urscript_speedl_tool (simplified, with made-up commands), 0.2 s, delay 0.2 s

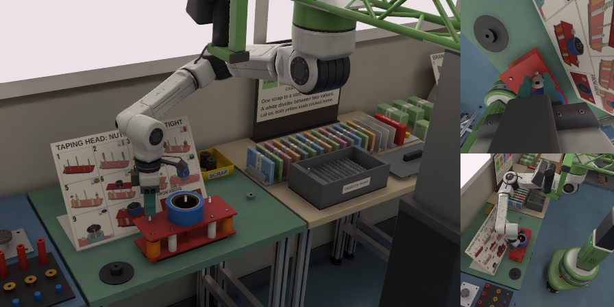R -189 808 1243, 0 100 0, -20 0 98, 26. Base. Camera 931, 2 46 89, 100 -4 0

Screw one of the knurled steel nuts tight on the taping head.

speedl(in_tool([0.000, 0.003, 0.005, 0.00, 0.00, 0.00]), a=5)
rq_move(255)
set_base([0.000, 0.000, 0.00])
